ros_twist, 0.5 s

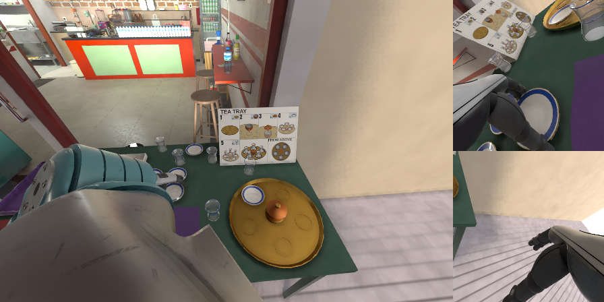R 383 -277 211, 0 0 -100, 100 0 0, 96, tips 15 -12 123, 21 106 124, 4 106 125. L 162 564 26, 0 0 -100, -99 -14 0, 96, tips 15 11 123, 21 -106 124, 4 -97 125. Base. Head 52 42. Camera 85 66 672, 46 59 -67, 79 -62 0

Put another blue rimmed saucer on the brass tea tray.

right_twist: {linear: {x: 0.000, y: 0.000, z: 0.000}, angular: {x: 0.00, y: 0.00, z: 0.00}}
right_gripper: {position: 0.096}
right_thumb: {thumb_x: 0.000, thumb_y: 0.000, thumb_z: 0.000}
right_index: {index_x: 0.000, index_y: 0.000, index_z: 0.000}
right_middle: {middle_x: 0.000, middle_y: 0.000, middle_z: 0.000}
left_twist: {linear: {x: 0.015, y: -0.008, z: 0.035}, angular: {x: 0.00, y: 0.00, z: 0.00}}
left_gripper: {position: 0.083}
left_thumb: {thumb_x: 0.000, thumb_y: 0.000, thumb_z: 0.000}
left_index: {index_x: 0.000, index_y: 0.000, index_z: 0.000}
left_middle: {middle_x: 0.000, middle_y: 0.000, middle_z: 0.000}
cmd_vel: {linear: {x: 0.000, y: 0.000}, angular: {z: 0.000}}
head: {pan: 0.00, tilt: 0.00}
